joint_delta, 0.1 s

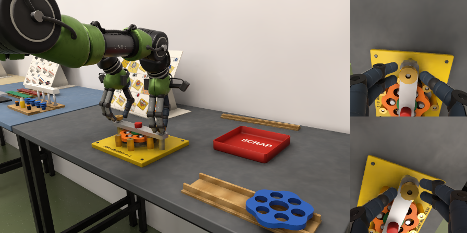R joints -12 12 74 10 -52 162, 579 -105 940, -6 -3 -100, -90 -43 7, 35, tips 0 -27 145, 12 26 147, -12 26 146. L joints -16 13 74 -11 -52 -162, 577 93 938, -7 0 -100, 100 -3 -7, 35, tips 0 26 146, 12 -25 146, -12 -25 146. Torso joints 843. Base. Camera 16 -674 1202, 71 65 -29, 67 -75 -4

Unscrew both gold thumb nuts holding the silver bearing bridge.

R500498503500499499491t500505500i500495500m500495500 L500500499500500501492t500495500i500505500m500504500 B500500500
